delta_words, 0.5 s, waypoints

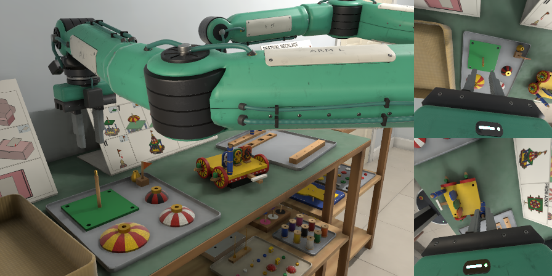R 20 271 988, 0 100 0, -59 0 81, 13. L -245 267 747, 0 100 0, 74 0 68, 30. Base. Camera 436, 0 33 94, 100 0 0

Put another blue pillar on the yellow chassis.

R left 27 down 37 near 52 tipaway 0 close 13 L right 0 B500500500
